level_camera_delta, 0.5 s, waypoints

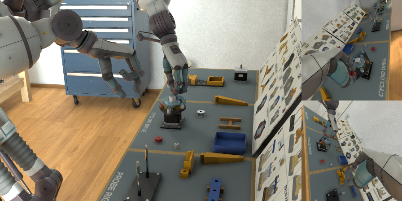R -78 437 1179, 29 95 -14, 85 -19 48, 10, tips 21 36 153, 24 79 155, 9 55 93. L 69 579 1547, -1 100 0, -52 -1 85, 16, tips 20 -39 152, 33 -76 154, 8 -75 154. Base. Camera 691, -1 37 93, 100 4 0

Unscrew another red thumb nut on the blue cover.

R500499500t500500500i500500500m500500500 L499500499500471500485t503487497i499506498m500506498 B500500500
